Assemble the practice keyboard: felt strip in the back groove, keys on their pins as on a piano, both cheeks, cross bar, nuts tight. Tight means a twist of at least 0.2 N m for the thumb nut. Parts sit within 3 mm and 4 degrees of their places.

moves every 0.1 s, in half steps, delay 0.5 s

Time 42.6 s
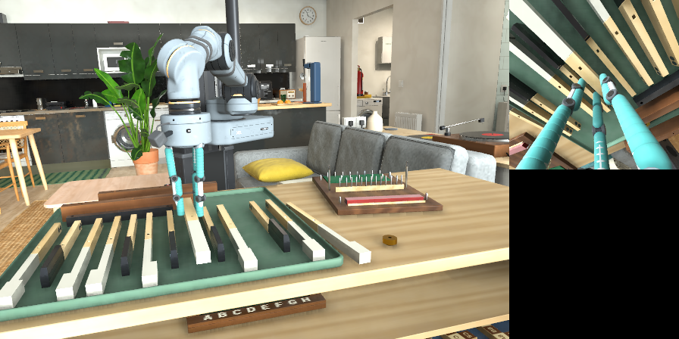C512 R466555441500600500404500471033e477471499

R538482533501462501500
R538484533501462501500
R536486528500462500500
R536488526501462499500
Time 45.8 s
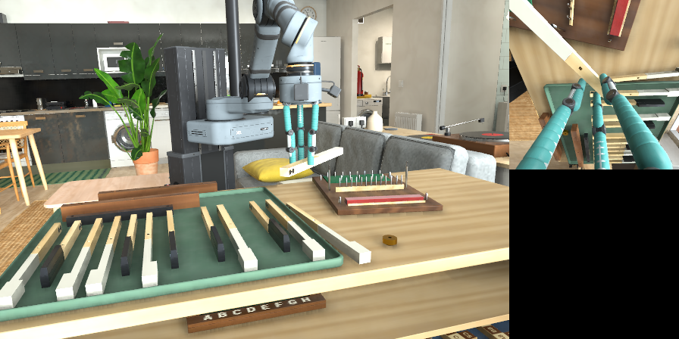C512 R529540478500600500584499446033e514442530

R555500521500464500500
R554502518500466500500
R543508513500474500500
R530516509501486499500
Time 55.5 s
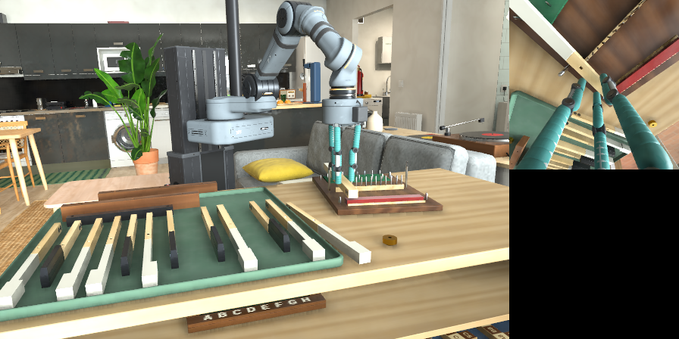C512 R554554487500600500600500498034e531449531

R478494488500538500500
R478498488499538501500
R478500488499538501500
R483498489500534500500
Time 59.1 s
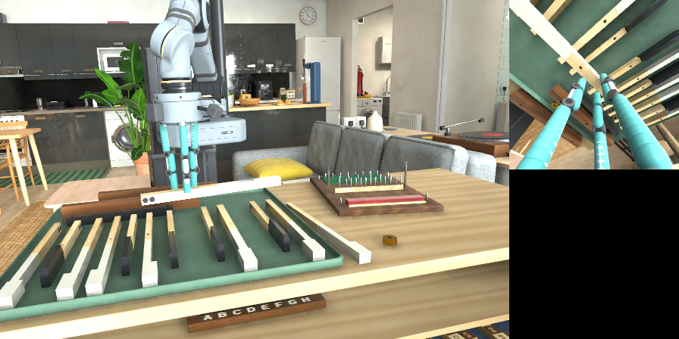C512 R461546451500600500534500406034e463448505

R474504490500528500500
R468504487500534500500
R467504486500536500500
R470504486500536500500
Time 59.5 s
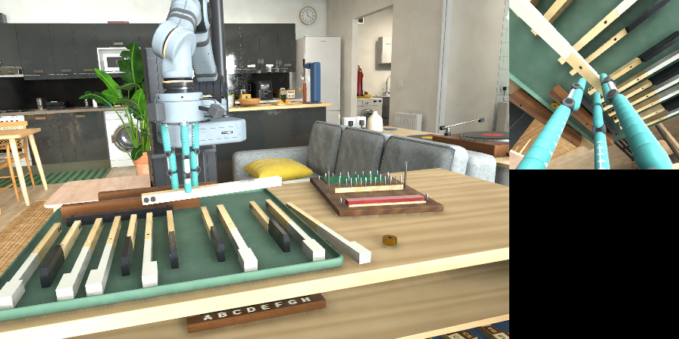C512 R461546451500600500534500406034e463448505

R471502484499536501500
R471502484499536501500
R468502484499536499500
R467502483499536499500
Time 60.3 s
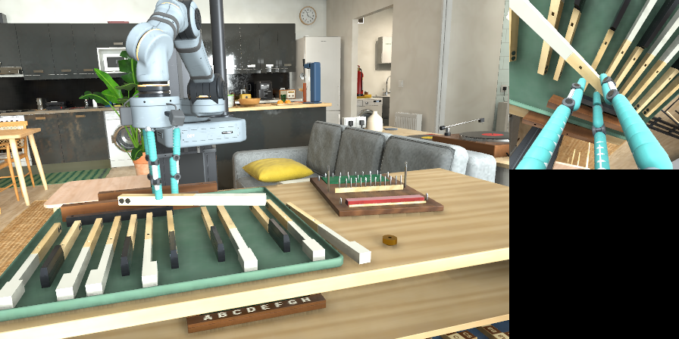C512 R448548446500600500484500401034e456453500

R467502486499536501500
R470502486500536500500
R470502483499536499500
R468504484499536499500
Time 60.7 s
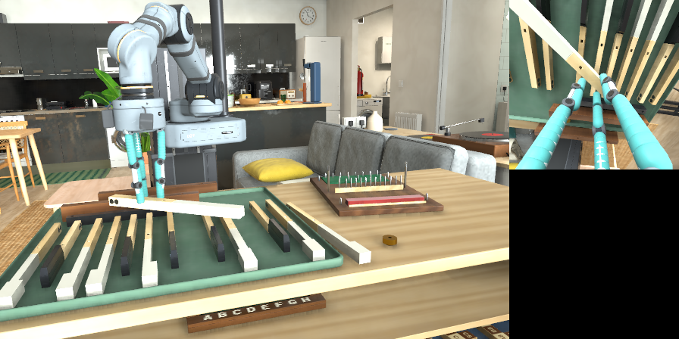C512 R440549442500600500454501411034e450457497

R468502484499536501500
R468504484499536501500
R467510477500536500500
R461514472500536500500
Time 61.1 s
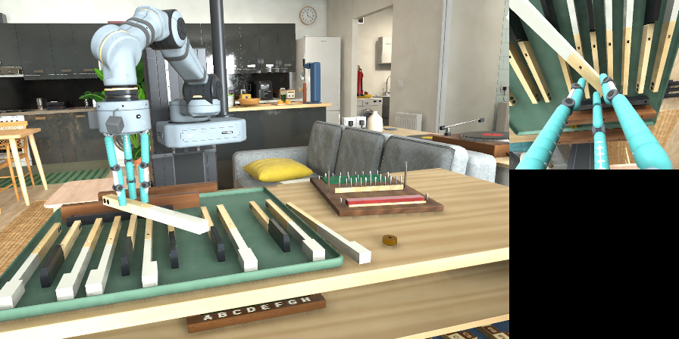C512 R433550439500600500431500428034e446460494

R459518468499536499500
R464518472499534499500
R474516481497524500500
R485514489499514501500
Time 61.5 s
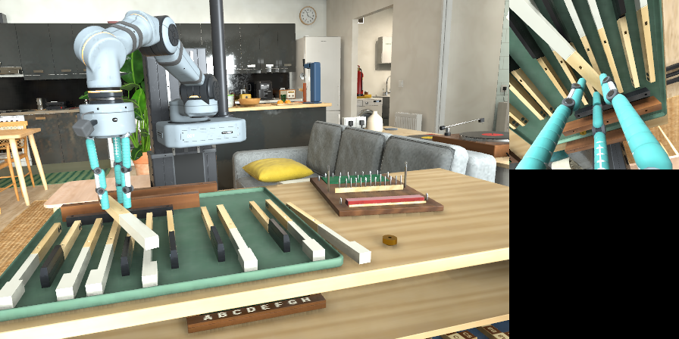C512 R427550436500600500415500447034e442463492

R494510495499506501500
R497508497500502500500
hold
hold
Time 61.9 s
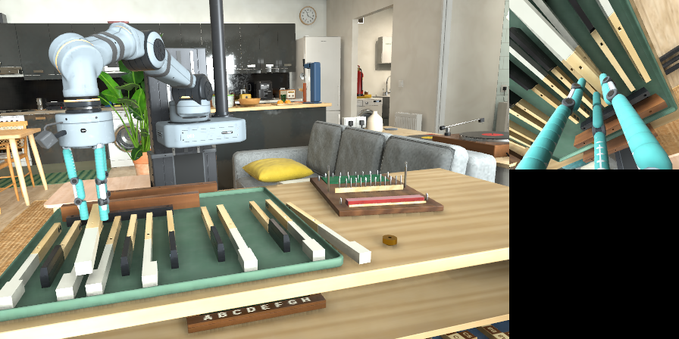C512 R418555430500600500404500472034e433473486

hold
hold
hold
R500490500
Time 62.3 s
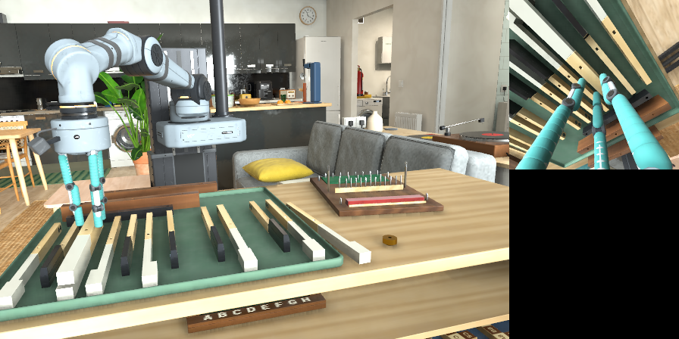C512 R417557429500600500403500475034e433475485

R500478503
R499466501
R502460504
R516468512500490500500
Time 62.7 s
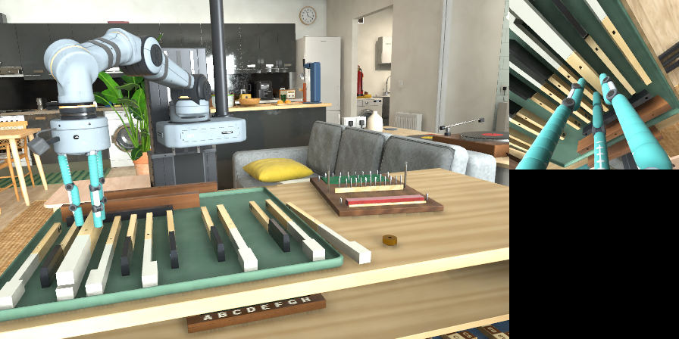C512 R417557429500600500403500475034e433475485

R535478521500480500500
R550486525500474500500
R553490528501470501500
R552492529501470501500
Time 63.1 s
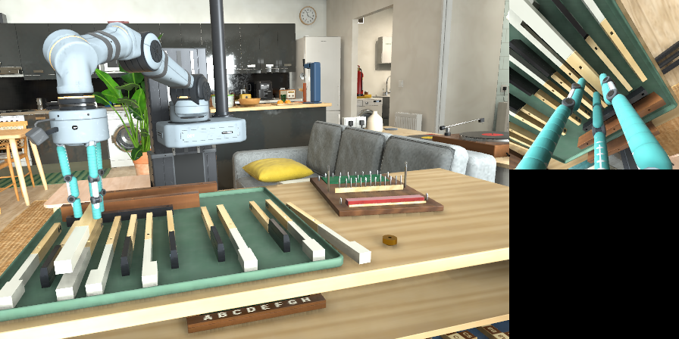C512 R417550429500600500403500475034e433471486

R552490532503470500500
R552490532501470499500
R553492531500470500500
R555492529501468501500
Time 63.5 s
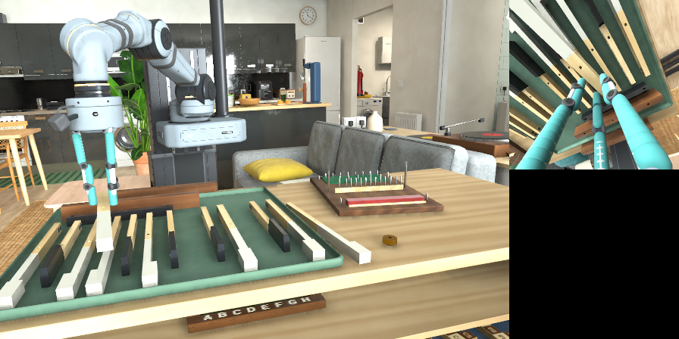C512 R425547434500600499408500460034e438465490

R555490526501470501500
R555492524501470499500
R552492524501470499500
R550494522500470500500
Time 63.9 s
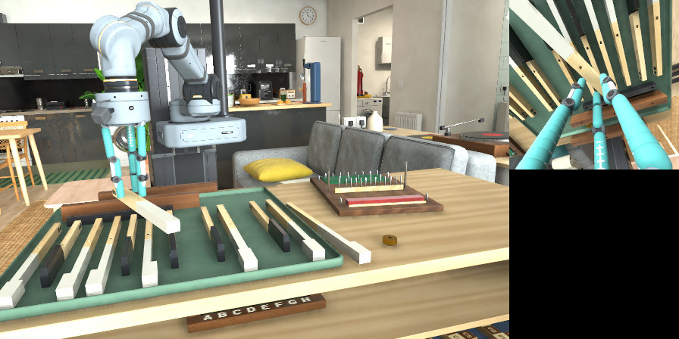C512 R437545440500600499420500440034e447458496

R553496519500470500500
R550498519500470500500
R549498521501470499500
R549498521501470499500
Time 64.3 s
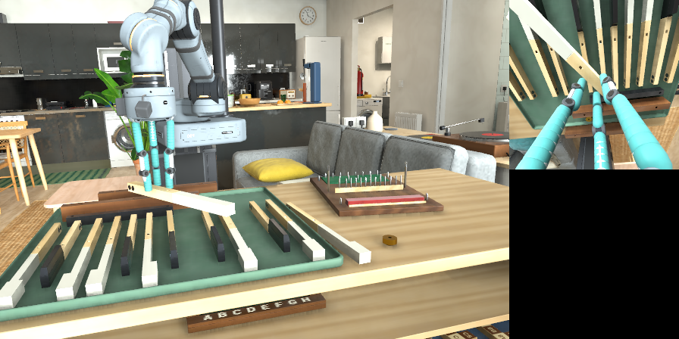C512 R449543446500600500436500423034e455452501

R549496521500468500500
R549496524500468500500
R549496524500470500500
R546496521500470500500
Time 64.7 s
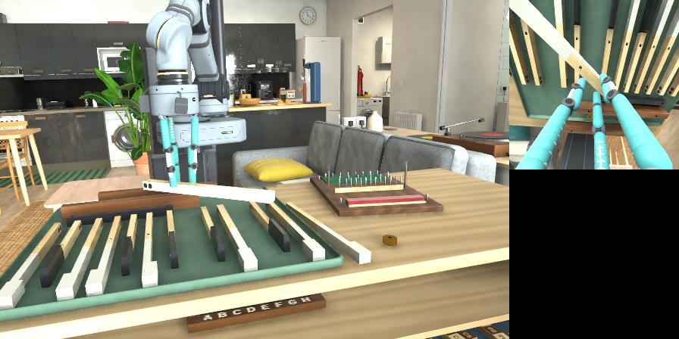C512 R460543450500600500456500410034e462449505

R546496521503470500500
R546496521501470499500
R549496521500470500500
R549496521500470500500
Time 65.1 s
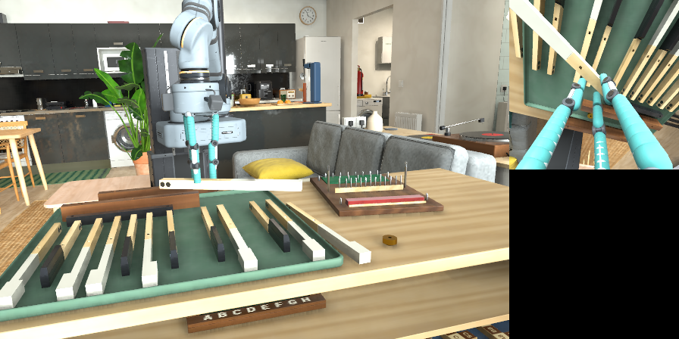C512 R471542454500600499479499402034e468447509

R547496520500470500500
R547496517500470500500
R547494517500470500500
R549494518501470499500
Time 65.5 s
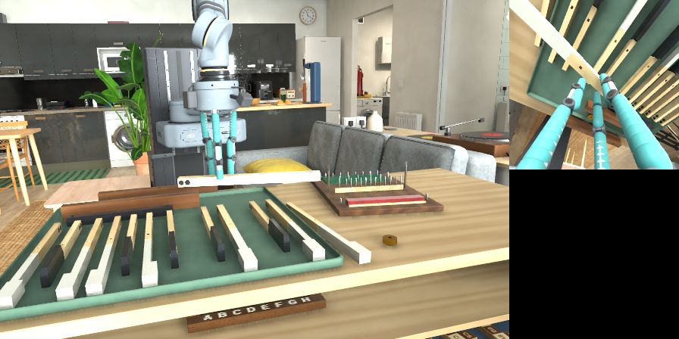C512 R481541459500600500502500400034e474445512

R549494521501470499500
R549496521500470500500
R549498521500470500500
R549496521500470500500
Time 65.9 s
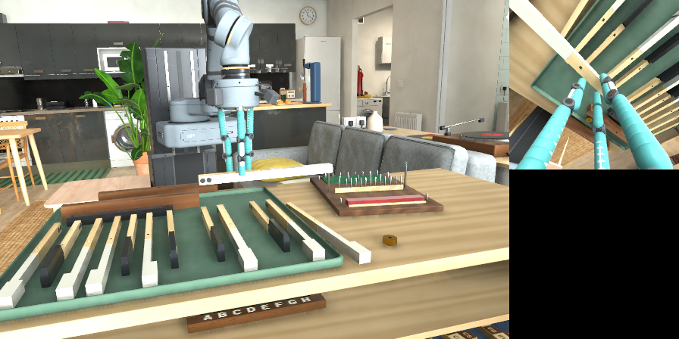C512 R493540463500600500528500404034e481443516

R550494522500468497500
R550496522500470497500
R550496522500470500500
R549496521500470500500
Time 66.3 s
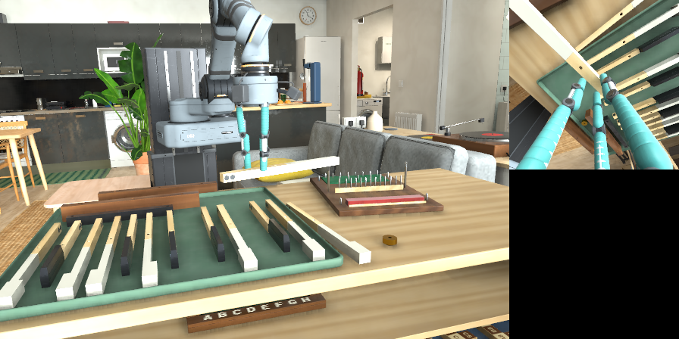C512 R504539468500600500550500413034e487443519

R549496521500470500500
R548496522500470500500
R548496522500470500500
R545498520501470499500
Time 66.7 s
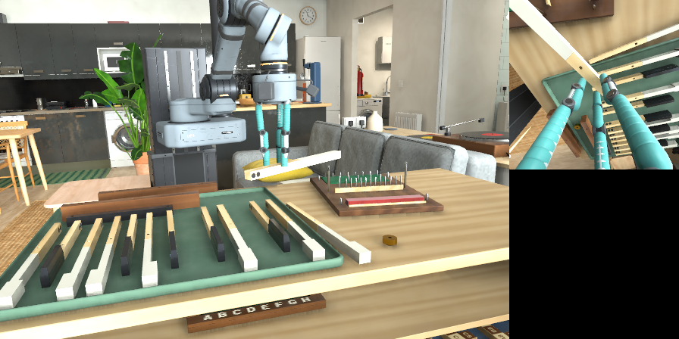C512 R515538472500600500569500427034e492443522

R543498518501468499500
R543498518500470500500
R545498520500470500500
R546500518499468499500
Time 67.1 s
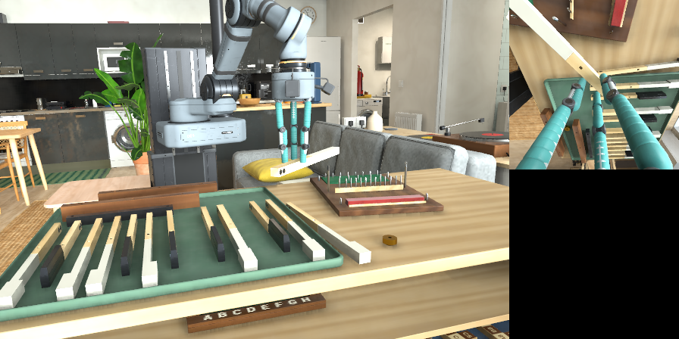C512 R525538476500600500582500443034e496443524

R546500515500470500500
R546500515500470500500
R544502517500470500500
R540502516499472499500
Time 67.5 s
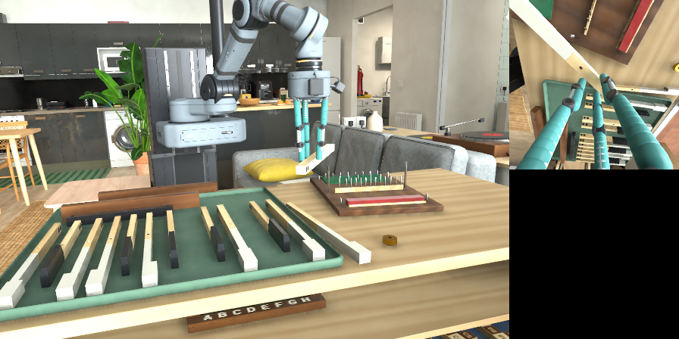C512 R536537481499600500594501467034e503445526

R534502513500476500500
R526500508501482499500
R517500505501488499500
R509500503
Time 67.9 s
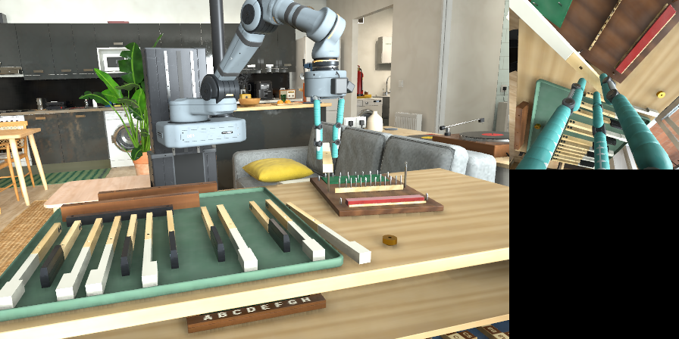C512 R546537484499600500599501489034e508448527

hold
hold
hold
R503500497500498500500
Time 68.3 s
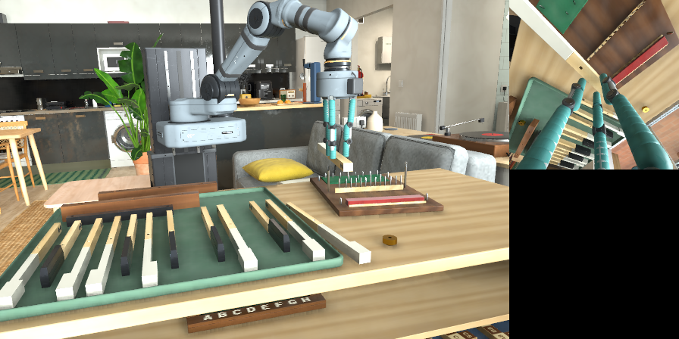C512 R552538486499600500600501504034e512451527

R507504496
R511508494
R511510494499500501500
R508514494
R506520497
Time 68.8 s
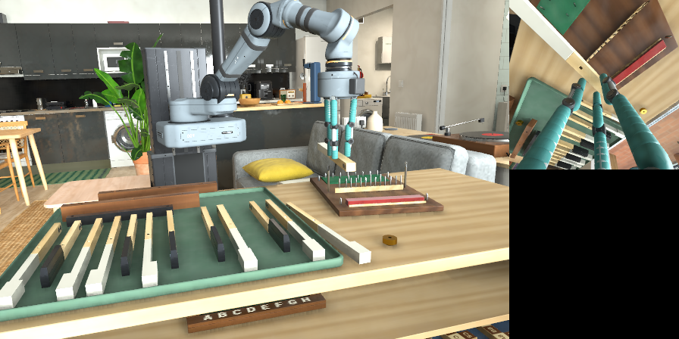C512 R552538486499600500600501504034e512451527

R503524497
R500526500
R499526501
R500522500
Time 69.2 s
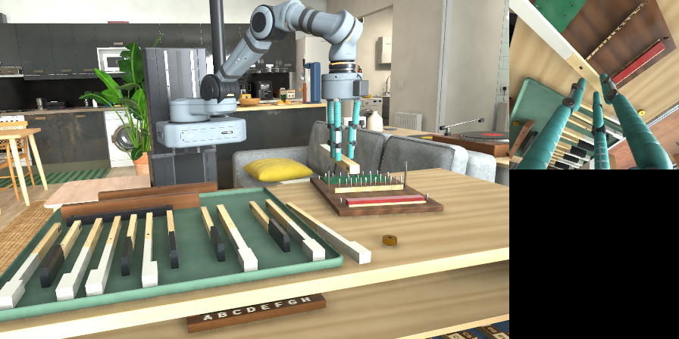C512 R554540485499600500600501505034e514454525

R501516499
R500510500
R500506500
hold
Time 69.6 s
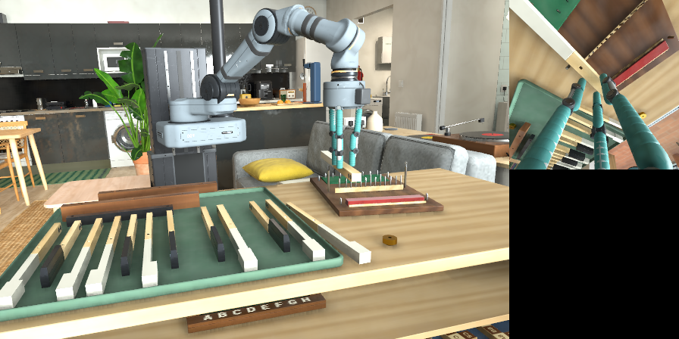C512 R555545485499600499600501505034e515456525

hold
hold
hold
hold
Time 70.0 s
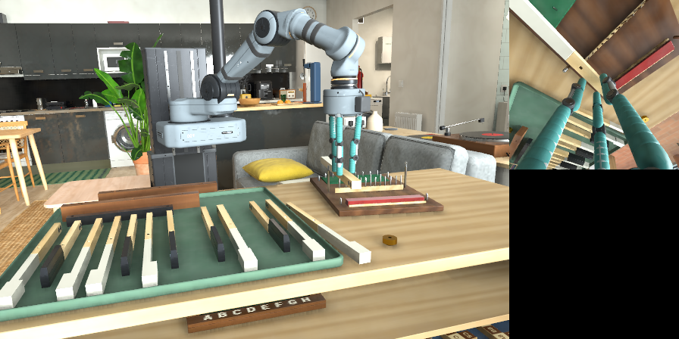C512 R555548485499600499600501505034e516457524

R500502500
hold
R499502499
R499504499
hold
R499504501
R499506501501500499500
